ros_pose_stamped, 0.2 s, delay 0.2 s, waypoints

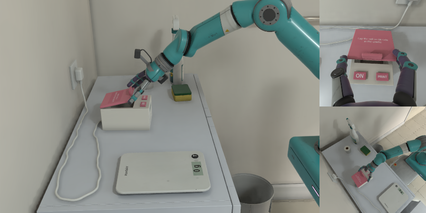R 638 -223 908, 74 -3 -67, 2 -100 6, 101, tips 0 -63 122, 10 49 125, -10 58 122. Camera 549 817 1320, 0 -91 -41, -100 1 -3
pose: {position: {x: 0.6385, y: -0.2230, z: 0.9077}, orientation: {x: 0.913, y: 0.021, z: 0.406, w: 0.024}}
gripper: {position: 0.1013}
thumb: {thumb_x: 0.0000, thumb_y: -0.0626, thumb_z: 0.1224}
index: {index_x: 0.0097, index_y: 0.0485, index_z: 0.1246}
middle: {middle_x: -0.0097, middle_y: 0.0576, middle_z: 0.1223}

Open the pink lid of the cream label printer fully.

pose: {position: {x: 0.6394, y: -0.2233, z: 0.9135}, orientation: {x: 0.913, y: 0.022, z: 0.407, w: 0.027}}
gripper: {position: 0.0866}
thumb: {thumb_x: 0.0000, thumb_y: -0.0575, thumb_z: 0.1247}
index: {index_x: 0.0097, index_y: 0.0486, index_z: 0.1244}
middle: {middle_x: -0.0097, middle_y: 0.0476, middle_z: 0.1243}
